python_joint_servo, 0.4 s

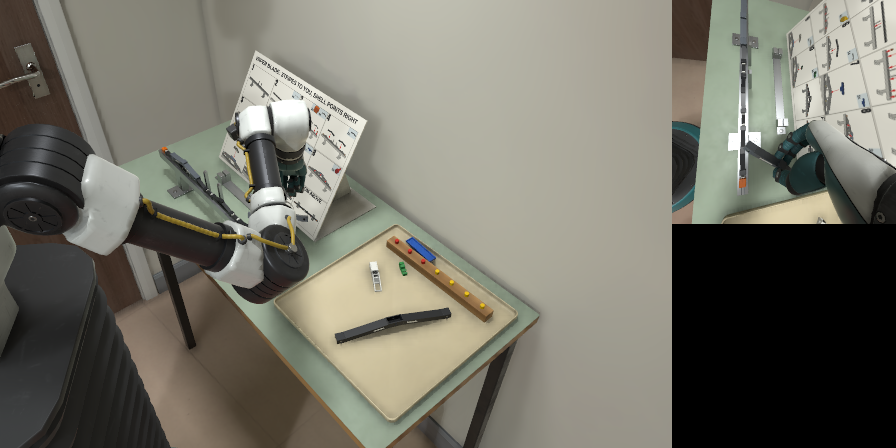R joints 8 44 99 50 -95 11, 385 -427 126, -46 11 -88, 88 0 -47, 8, tips 15 35 124, 24 59 125, 7 58 126, -10 43 56, -22 41 51. Torso joints 451. Base. Camera -515 -463 916, 73 -7 -68, -10 -100 0
arm.servo_j([0.147, 0.773, 1.730, 0.866, -1.657, 0.187])
arm.gripper.move(0.008)
arm.move_thumb(0.015, 0.035, 0.124)
arm.move_index(0.024, 0.059, 0.125)
arm.move_middle(0.007, 0.058, 0.126)
arm.move_ring(-0.010, 0.043, 0.056)
arm.move_little(-0.022, 0.041, 0.051)
torso.move(0.451)
base.move(0.000, 0.000, 0.000)

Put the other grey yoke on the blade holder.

arm.servo_j([0.209, 0.440, 1.860, 0.283, -1.858, 0.641])
arm.gripper.move(0.000)
arm.move_thumb(0.016, 0.048, 0.120)
arm.move_index(0.023, 0.053, 0.123)
arm.move_middle(0.006, 0.051, 0.123)
arm.move_ring(-0.010, 0.043, 0.055)
arm.move_little(-0.021, 0.041, 0.051)
